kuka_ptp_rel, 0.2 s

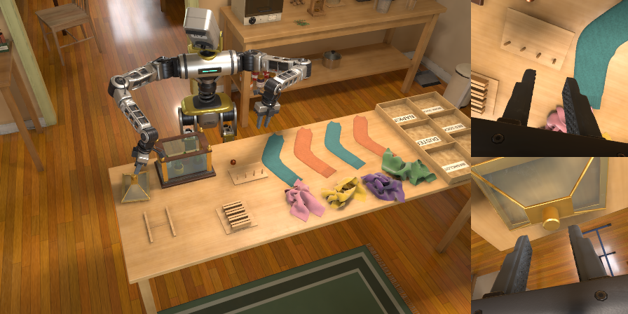R joints 105 50 -123 84 -97 83 127, 494 -404 130, -2 -39 -92, 100 -5 0, 40. L joints 105 49 -91 99 106 -90 -115, 454 193 273, 4 -16 -99, -24 96 -17, 30. Torso joints 481. Base. Camera 1832 -247 1449, -70 16 -69, 20 98 3

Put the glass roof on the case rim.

R: PTP_REL {A1 -1.74, A2 -0.19, A3 -0.93, A4 -0.16, A5 -1.95, A6 -1.99, A7 0.01}
L: PTP_REL {A1 1.01, A2 8.53, A3 0.87, A4 1.27, A5 -0.98, A6 -0.79, A7 6.99}
